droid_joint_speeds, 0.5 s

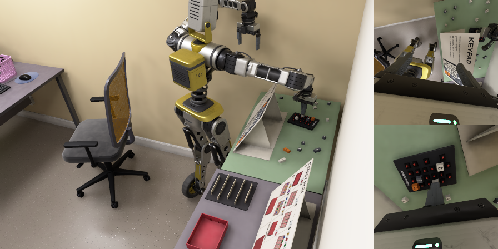R joints 70 76 -99 96 -99 62 13, 373 -427 49, 0 0 -100, -16 99 0, 0. L joints 125 -9 -82 86 125 -94 98, 260 -131 422, 0 0 -100, 0 -100 0, 110. Torso joints 477. Base. Camera -1010 -1199 1197, 47 64 -61, 74 -66 -12

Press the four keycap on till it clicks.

[0.06, -0.08, -0.18, -0.10, 0.03, -0.12, -0.01, 1.00, 0.00, -0.01, 0.00, -0.02, 0.00, -0.01, -0.01, 0.00, -0.002, 0.000, 0.000, 0.000]
